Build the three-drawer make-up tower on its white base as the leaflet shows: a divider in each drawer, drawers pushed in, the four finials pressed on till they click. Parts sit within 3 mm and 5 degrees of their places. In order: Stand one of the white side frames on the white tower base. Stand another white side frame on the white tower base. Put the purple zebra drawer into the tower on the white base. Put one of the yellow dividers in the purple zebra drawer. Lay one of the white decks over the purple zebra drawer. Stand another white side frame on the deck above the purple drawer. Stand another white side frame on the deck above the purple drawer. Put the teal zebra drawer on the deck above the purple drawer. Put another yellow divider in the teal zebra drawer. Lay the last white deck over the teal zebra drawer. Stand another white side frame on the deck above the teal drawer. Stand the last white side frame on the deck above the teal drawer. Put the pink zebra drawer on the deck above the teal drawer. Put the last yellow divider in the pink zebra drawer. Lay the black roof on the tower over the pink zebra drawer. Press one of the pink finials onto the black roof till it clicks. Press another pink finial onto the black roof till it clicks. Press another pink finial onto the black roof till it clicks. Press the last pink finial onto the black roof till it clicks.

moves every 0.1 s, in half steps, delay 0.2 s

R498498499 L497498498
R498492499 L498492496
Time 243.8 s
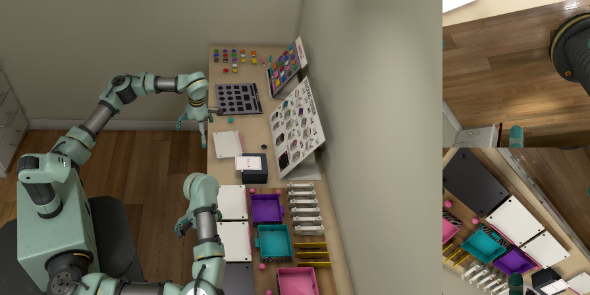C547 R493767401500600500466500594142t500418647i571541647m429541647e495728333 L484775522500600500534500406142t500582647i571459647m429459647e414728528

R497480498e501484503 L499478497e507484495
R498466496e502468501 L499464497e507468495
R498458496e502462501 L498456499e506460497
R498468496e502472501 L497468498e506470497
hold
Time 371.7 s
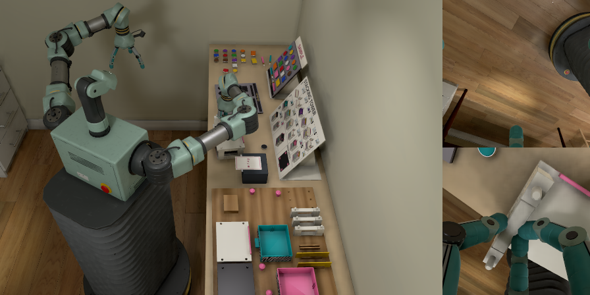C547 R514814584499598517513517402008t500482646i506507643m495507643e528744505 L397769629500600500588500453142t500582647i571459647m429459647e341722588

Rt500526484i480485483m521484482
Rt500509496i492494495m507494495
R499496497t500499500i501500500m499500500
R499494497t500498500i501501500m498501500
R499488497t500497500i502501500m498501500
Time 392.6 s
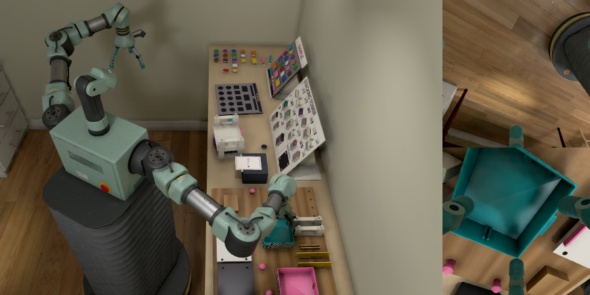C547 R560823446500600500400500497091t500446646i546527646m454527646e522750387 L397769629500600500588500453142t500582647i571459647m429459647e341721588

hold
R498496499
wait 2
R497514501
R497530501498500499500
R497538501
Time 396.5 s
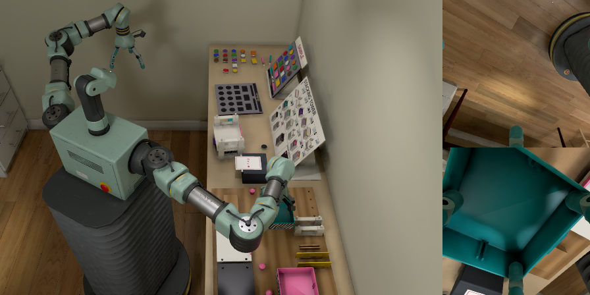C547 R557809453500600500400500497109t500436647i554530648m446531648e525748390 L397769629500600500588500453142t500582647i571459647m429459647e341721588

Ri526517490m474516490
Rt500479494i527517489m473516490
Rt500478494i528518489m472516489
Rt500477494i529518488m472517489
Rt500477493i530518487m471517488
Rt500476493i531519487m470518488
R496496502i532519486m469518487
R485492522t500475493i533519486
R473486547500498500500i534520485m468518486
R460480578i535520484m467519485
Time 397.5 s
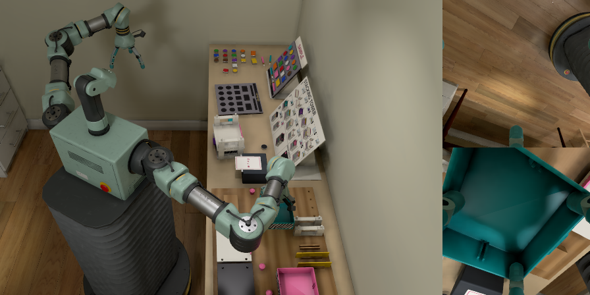C547 R557809453500600500400500497109t500437647i554532648m446532648e525748390 L397769629500600500588500453142t500582647i571459647m429459647e341721588

R449476602500496500500t500474493m466519485
R442474614t500474492i536521483m466519484
R439474619500496500500t500473492i537521482m465520483
R439472619i538521482m464520483
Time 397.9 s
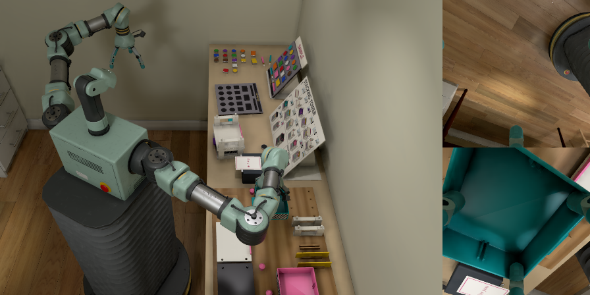C547 R552807465500600500400500496110t500437647i554532648m446532648e530747398 L397769629500600500588500453142t500582647i571459647m429459647e341721588

R439472619502496501500i539521481m463520482
R437472618502496501500t500472492i540522481
R437472618t500472491i540522479m462521481e537480632
R438472621500496500500i541522479m461521480e533478636
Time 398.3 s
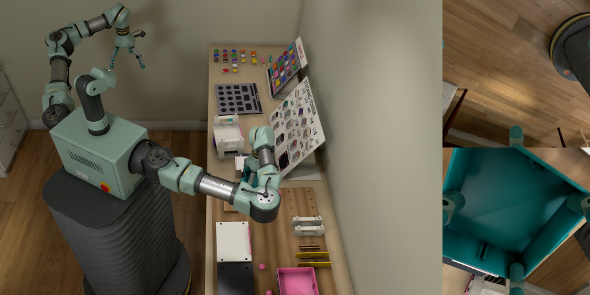C547 R541802486500600499400500494110t500437647i554532648m446532648e540745416 L397769629500600500588500453142t500582647i571459647m429459647e341721588

R440472620500496500500t500471491m460521480e522476642
R439474619
R439476619502496501500m459521479
R438480621502496501500
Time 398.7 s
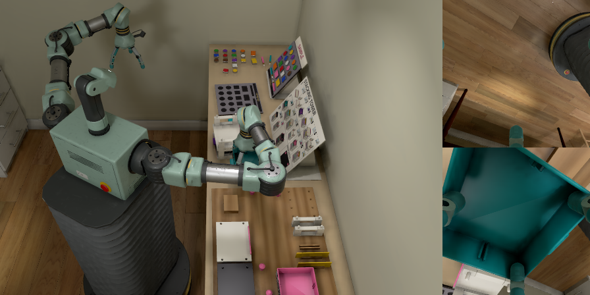C547 R531798508500600499400500492110t500437646i554532648m446533648e546741439 L397769629500600500588500453142t500582647i571459647m429459647e341721588

R438484621502496501500
R438488621m459520479
R439492619501496498500i541521479m458520479
R439494619
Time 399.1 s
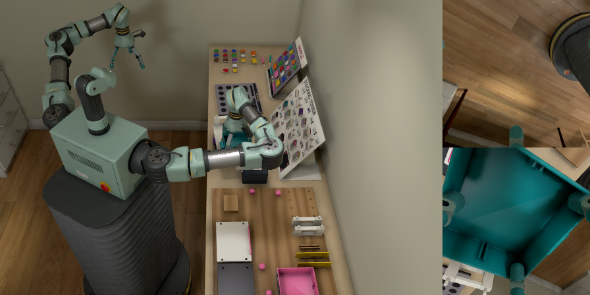C547 R520795529500600499401500489110t500437646i554532648m446533648e546738464 L397769629500600500588500453142t500582647i571459647m429459647e341721588

R440496618503496499500
R445504609502496501500t500471491
R452514592m458520479
R466530563
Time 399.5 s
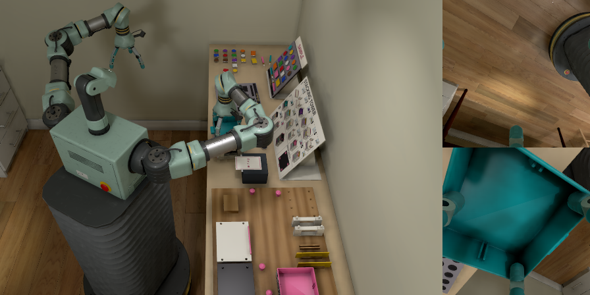C547 R509794551500600499401500487110t500437646i554532648m446533648e539738487 L397769630500600500588500453142t500582647i571459647m429459647e341721588

R482540536m458520479
R493532512
Rm458519479
Ri542520479
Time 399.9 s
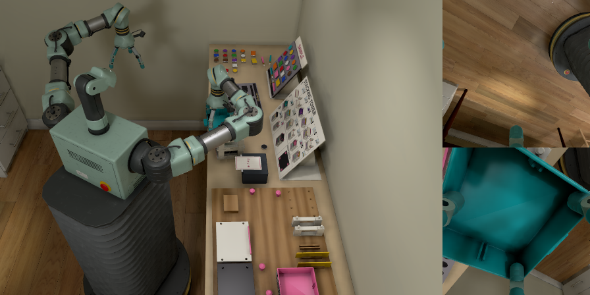C547 R502799564500600499401500486110t500437646i554532648m446532648e532740500 L397769630500600500588500453142t500582647i571459647m429459647e340721588

hold
hold
hold
hold
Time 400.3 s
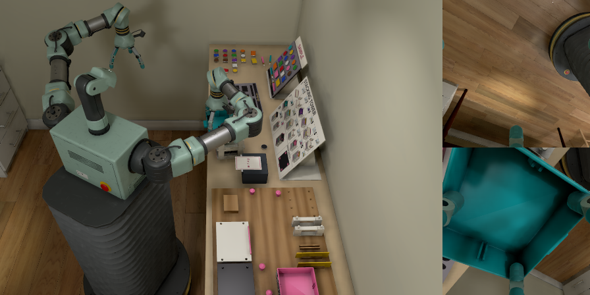C547 R502801565500600500401500486110t500436646i554532648m446532648e532742501 L397769629500600500588500453142t500582647i571459647m429459647e340721588

R502498497
Rt500472492
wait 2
Rt500472492
hold
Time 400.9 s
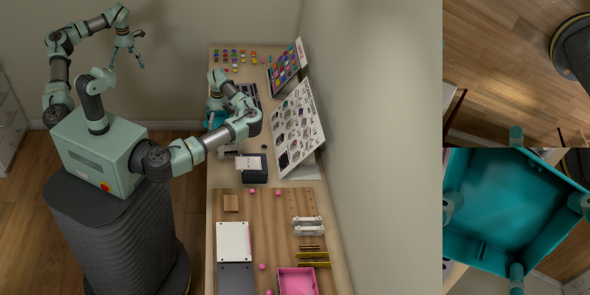C547 R502801565500600500401500486110t500437646i554532648m446532648e532742500 L397769629500600500588500453142t500582647i571459647m429459647e340721588

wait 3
Rm457519479
Rt500473492
Ri542520479
hold
hold
R500514496
R500532496
R500552496501498498500
R502560497
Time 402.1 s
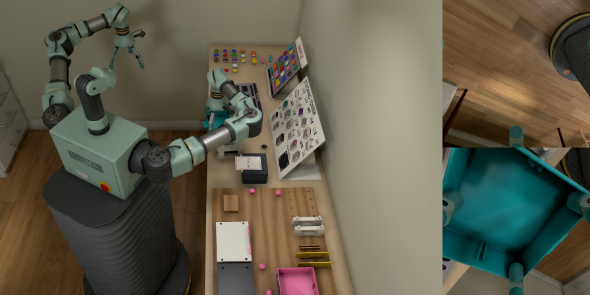C547 R502803565500600500401500486110t500436646i554532648m445532648e532742500 L397769629500600500588500453142t500582647i571459647m429459647e340721588

R506558497
R512548500
R522530501t500474493
R530514501
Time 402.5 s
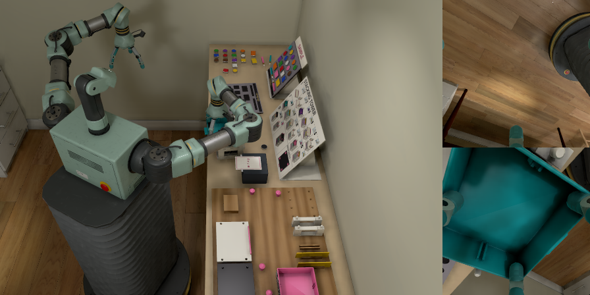C547 R503813565500600500401500485110t500436646i554532648m445532648e532748500 L397769630500600500588500453142t500582647i571459647m429459647e340721588

R536504502
R537500503
R533500503
R530500501
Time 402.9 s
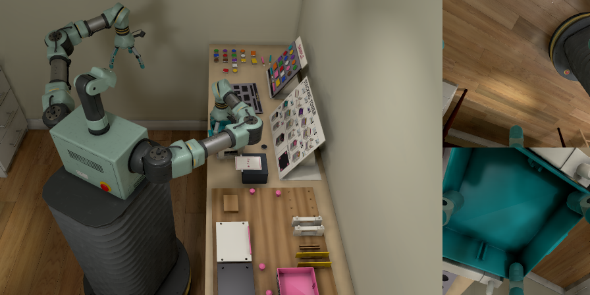C547 R508816565500600500401500485110t500436646i554532648m445532648e532751499 L397769629500600500588500453142t500582647i571459647m429459647e340721588

R519500499
hold
Rm457519479
Ri543519479
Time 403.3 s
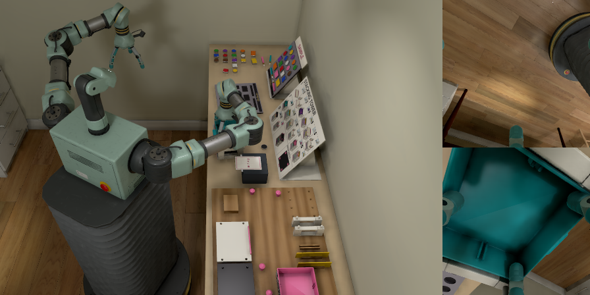C547 R513817566500600500401500485110t500437646i554532648m445532648e533750498 L397769629500600500588500453142t500582647i571459647m429459647e340721588

hold
Rt500492499i521509493m479508493
Rt500508500i499498498m502498498
R501498498t500511500i495496499m506496499
Rt500511500i492495499m508494499
R499494497t500508500i490494500m511494500
R498488496t500505500i490494500m511494500
R498478496i490494500m511494500
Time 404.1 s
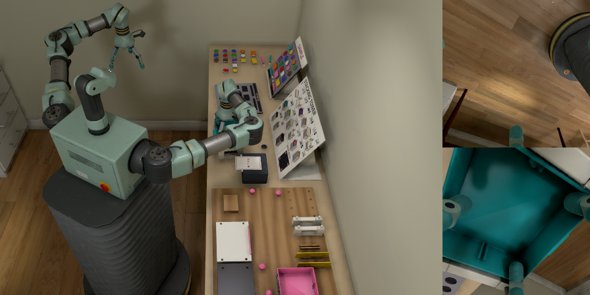C547 R513817566500600500401500485097t500446646i550529647m450529646e533750498 L397769630500600500588500453142t500582647i571459647m429459647e340721588

R499466495t500504500i490494500m510494500
R502454492500498500500t500507500i490494500m510494500
R509440480500494500500t500511500i490494500m510494500
R520434461499488502500t500512500i489494500m510494500
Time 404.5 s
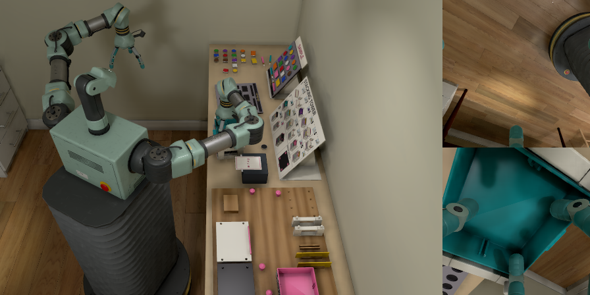C547 R513814566500600500401500485075t500451646i538522647m463522646e533749498 L397769629500600500588500453142t500582647i571459647m429459647e340721588

R538444434500482500500t500512500i489494500m510494500
R553460408500476500500t500512500i489494500m510494500
R561480390500470500500t500512500i490494500m510494500
R566490381499468502500t500512500i495497500m504498500
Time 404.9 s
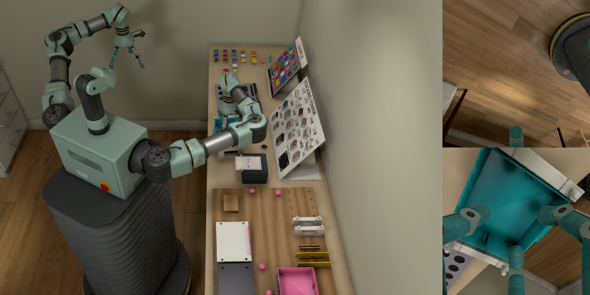C547 R516804561500600500402500479048t500464647i526515647m474515647e537742492 L397769630500600500588500453142t500582647i571459647m429459647e340721588

R567500379499466502500t500505500m502499500
R569504380500466500500t500512495i484491492m516491492
R568508382500466500500t500503500i498499500m502499500
R567512379498466499500t500508497i490494495m510494495
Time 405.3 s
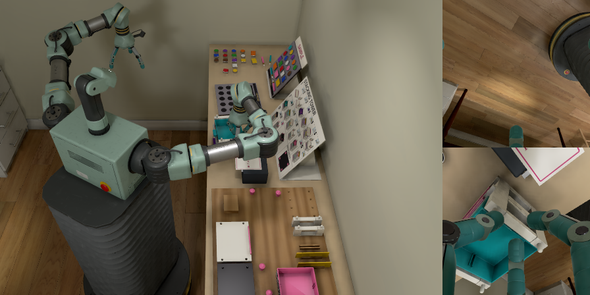C547 R528801541500600500408500461027t500478647i518511647m481511647e544740472 L397769629500600500588500453142t500582647i571459647m429459647e340721588

R566512381498466499500t500497502i506504503m494504503
R566512381498466499500i505503502
R568512382500466500500
R566512381500466500500t500499501
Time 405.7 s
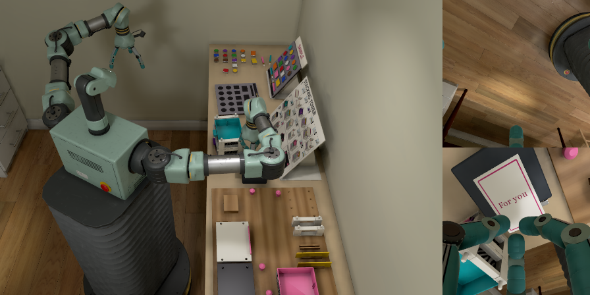C547 R540804520500600500418500443010t500485644i510506643m490506643e547741449 L397769629500600500588500453142t500582647i571459647m429459647e341721588

R566512381500466500500
R566510381500466500500
R566512381498466499500
R566512381498466499500
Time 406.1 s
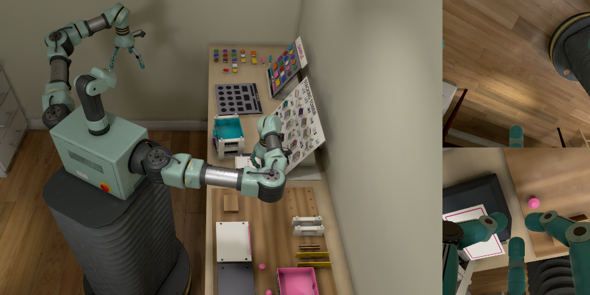C547 R552806499500600501432500427022t500481646i516509646m484510646e544743428 L397769629500600500588500453142t500582647i571459647m429459647e341721588

R566512381498466499500
R566510381500466500500
R566510381500466500500
R566512381500466500500e471512451
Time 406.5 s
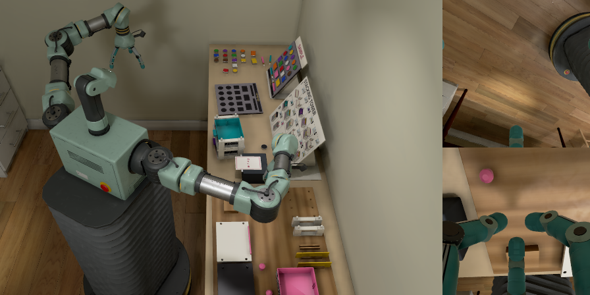C547 R565809478500600500448500415022t500481646i516510646m484510646e539746412 L397769629500600500588500453142t500582647i571459647m429459647e341721588

R566512381499464497500e474514460
R566512381499464497500
R565510383499466497500
R565510383500466500500
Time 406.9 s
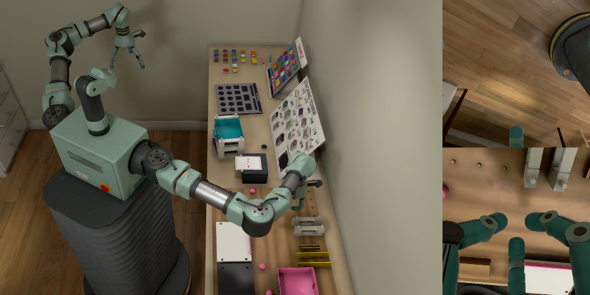C547 R577812457499600501467500406022t500481646i516510646m484510646e533748402 L397769629500600500588500453142t500582647i571459647m429459647e341722588

R565510383500466500500
R564512384498466499500
R556524398499470497500
R544536419499474497500
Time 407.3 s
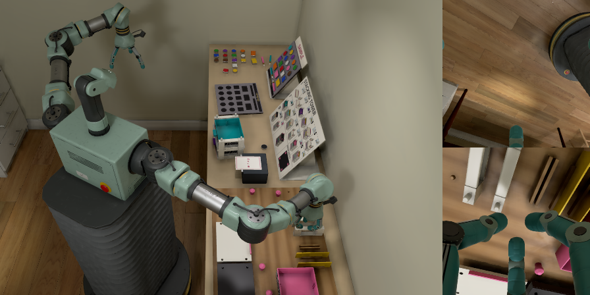C547 R589814437499600501487501401022t500481646i516510646m484510646e530748398 L397769629500600500588500453142t500582647i571459647m429459647e341722588

R527548449
R513550473
R504536489e507512516
R499516497
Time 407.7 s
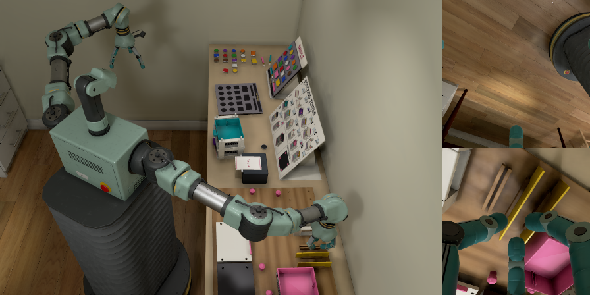C547 R598820421499600501503501400022t500481646i516510646m484510646e532748400 L397769629500600500588500453142t500582647i571459647m429459647e341722588

hold
hold
hold
hold
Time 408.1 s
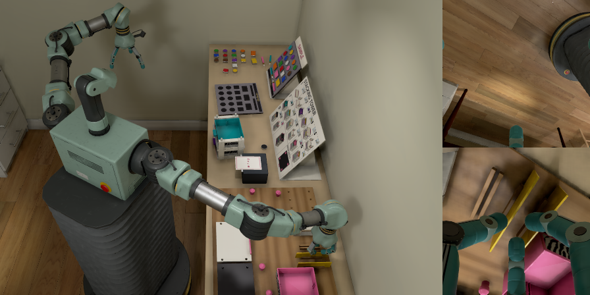C547 R599825420500600500504500400022t500481646i516510646m484510646e533749401 L397769629500600500588500453142t500582647i571459647m429459647e341721588

hold
R496496502
R494496503
hold
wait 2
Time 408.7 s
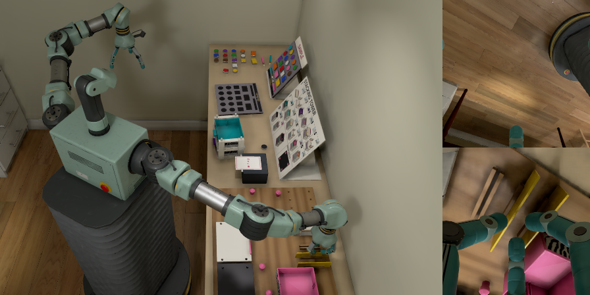C547 R599825421500600500504500400022t500481646i516510646m484510646e533749401 L397769629500600500588500453142t500582647i571459647m429459647e341722588

R497512498
R497528498
R497534498
R497532498
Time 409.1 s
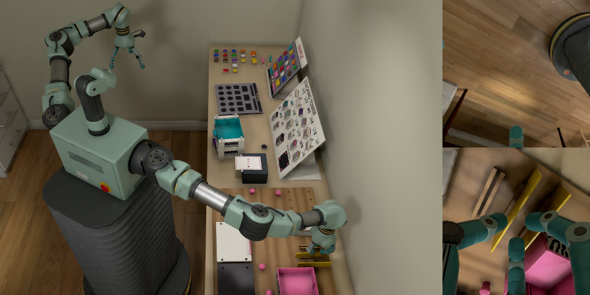C547 R598827420500600500503500400022t500481646i516510646m484510646e532749401 L397769629500600500588500453142t500582647i571459647m429459647e341721588

R497528498500498500500
R496524500
R497514501
hold
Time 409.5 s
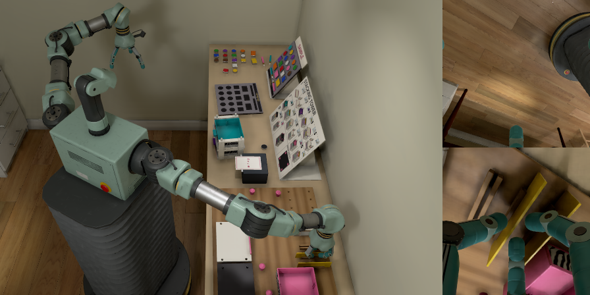C547 R598833420500600500504500400022t500481646i516510646m484510646e534750403 L397769629500600500588500453142t500582647i571459647m429459647e341721588

R498498499
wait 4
R497496498
hold
hold
Rt500504500i496498500m503498500
hold
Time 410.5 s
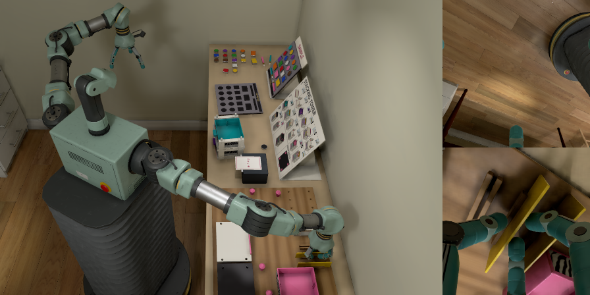C547 R598835420500600500504500400022t500481646i516510646m484510646e534750404 L397769629500600500588500453142t500582647i571459647m429459647e341721588

Rt500505500i496498500
Rt500504500i496497500m503498500
Rt500504500i496497500m503498500
Rt500504500i496497500m503498500
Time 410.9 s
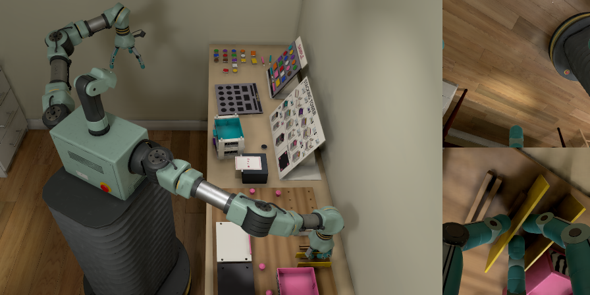C547 R598835420500600500504500400014t500486646i513508646m487508646e534750404 L397769629500600500588500453142t500582647i571459647m429459647e341721588

Rt500504500i496498500m504498500
Rt500499500i499500500m504498500
R496490500t500499500
R497482498m504497500
